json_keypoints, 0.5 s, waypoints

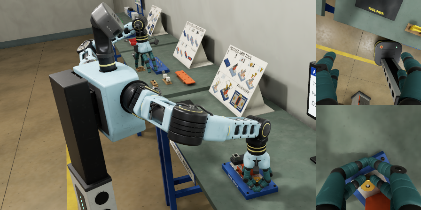R 315 -486 47, -1 -1 -100, -69 72 0, 0, tips 19 -5 130, 19 5 130, -19 10 128, -19 -12 129. L 377 324 282, 0 0 -100, 0 -100 0, 112, tips 19 66 131, 19 -66 131, -19 -66 131, -19 66 131. Base. Camera -407 -1186 807, 44 80 -40, 85 -52 -12
{"right": {"points": [316.1, -484.6, 166.6, 321.5, -493.0, 46.6, 307.7, -478.5, 46.6], "thumb": [18.6, -4.6, 129.6], "index": [18.6, 4.6, 130.4], "middle": [-18.6, 10.0, 128.3], "ring": [-18.6, -12.5, 128.8]}, "left": {"points": [377.1, 323.5, 402.4, 377.2, 258.2, 282.2, 377.2, 389.9, 282.7], "thumb": [18.6, 66.1, 131.0], "index": [18.6, -66.1, 131.0], "middle": [-18.6, -66.1, 131.0], "ring": [-18.6, 66.1, 131.0]}, "base": [0.0, 0.0, 0.000]}

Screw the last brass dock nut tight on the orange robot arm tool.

{"right": {"points": [323.3, -476.3, 170.6, 343.0, -497.8, 50.5, 302.1, -455.5, 50.7], "thumb": [18.6, -27.1, 131.3], "index": [18.6, 27.8, 130.8], "middle": [-18.6, 32.3, 131.3], "ring": [-18.6, -31.2, 131.0]}, "left": {"points": [381.2, 327.3, 400.0, 381.1, 261.6, 279.9, 381.1, 393.3, 280.1]}, "base": [0.2, 0.2, 0.002]}
